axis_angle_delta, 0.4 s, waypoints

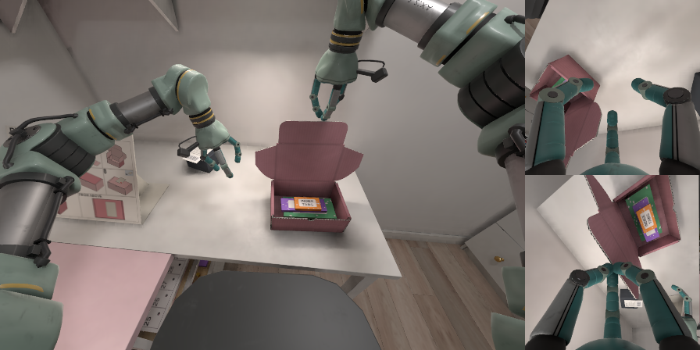R 595 -144 320, 14 0 -99, -50 86 -7, 0, tips 0 -6 147, 8 5 148, -8 4 148. L 535 133 170, 0 -26 -97, 17 95 -25, 63, tips 0 40 147, 34 -20 147, -34 -20 147. Base. Camera 111 4 519, 74 3 -67, 5 -100 0

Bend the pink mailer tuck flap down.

right position: 0.0 0.1 0.0; gripper: 3.8; thumb: 0.0 2.9 -2.1; index: -3.3 -1.9 -3.1; middle: 3.3 -1.9 -3.1
left position: -0.1 0.0 0.0; gripper: 6.4; thumb: 0.0 0.0 0.0; index: -0.1 0.1 0.0; middle: 0.0 0.0 0.0
base: 0.0 0.0 0.0
